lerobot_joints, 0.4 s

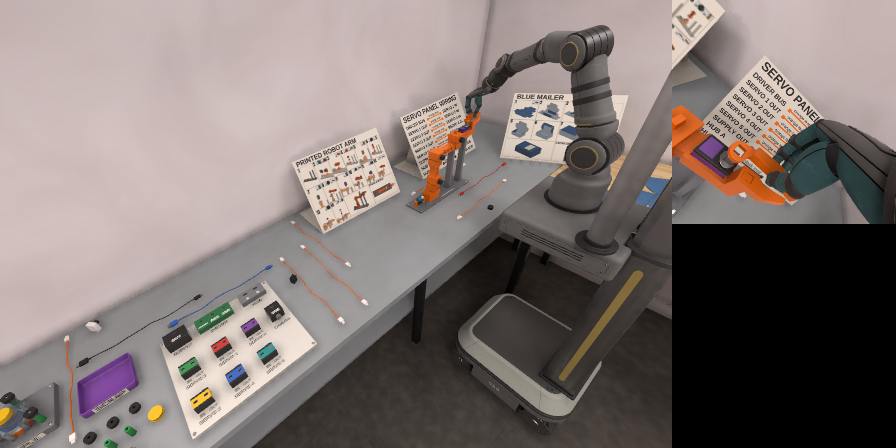R joints 4 18 -24 97 32 34 -41, 534 -168 291, -1 -1 -100, 99 -11 -1, 6, tips 12 27 104, 18 47 105, 3 46 105. Torso joints 584. Base. Camera -158 997 785, 66 -42 -62, -61 -79 -11
{"j1.pos": 4.2, "j2.pos": 18.1, "j3.pos": -23.9, "j4.pos": 97.3, "j5.pos": 32.3, "j6.pos": 34.4, "j7.pos": -40.5, "grip.pos": 8, "thumb_x.pos": 12.5, "thumb_y.pos": 27.3, "thumb_z.pos": 104.2, "index_x.pos": 18.2, "index_y.pos": 46.6, "index_z.pos": 104.9, "middle_x.pos": 3.4, "middle_y.pos": 45.9, "middle_z.pos": 104.9, "t1.pos": 584.2, "forward.pos": 0.0, "left.pos": 0.0, "turn_left.pos": 0.0}

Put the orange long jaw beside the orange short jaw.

{"j1.pos": 6.3, "j2.pos": 18.3, "j3.pos": -22.3, "j4.pos": 97.0, "j5.pos": 34.9, "j6.pos": 35.7, "j7.pos": -45.0, "grip.pos": 0, "thumb_x.pos": 14.4, "thumb_y.pos": 47.2, "thumb_z.pos": 96.3, "index_x.pos": 17.3, "index_y.pos": 36.5, "index_z.pos": 100.9, "middle_x.pos": 4.1, "middle_y.pos": 35.8, "middle_z.pos": 99.6, "t1.pos": 584.2, "forward.pos": 0.2, "left.pos": 0.0, "turn_left.pos": 0.0}
